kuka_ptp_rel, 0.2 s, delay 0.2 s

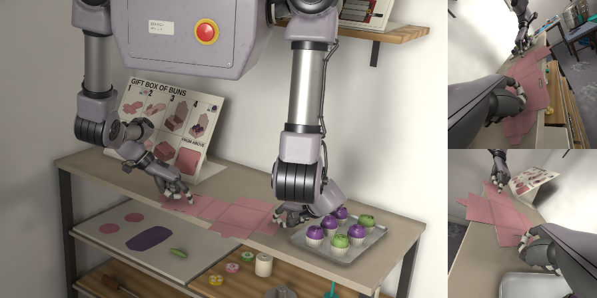R joints -22 3 95 47 -42 -66, 310 -183 -2, 14 12 -98, 75 63 18, 0, tips 33 78 94, 26 110 121, 5 40 64, -11 38 58, -27 36 55. L joints 2 8 72 59 -74 -96, 371 191 -3, 3 -19 -98, -18 97 -19, 0, tips 33 -78 95, 26 -110 121, 5 -40 63, -11 -38 58, -27 -36 55. Torso joints 680. Base. Camera -1036 -359 764, 90 25 -36, 28 -96 4

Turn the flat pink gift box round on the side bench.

R: PTP_REL {A1 -3.63, A2 -0.54, A3 1.94, A4 0.84, A5 1.15, A6 -1.86}
L: PTP_REL {A1 1.34, A2 -0.71, A3 -1.42, A4 -0.71, A5 0.09, A6 -0.03}
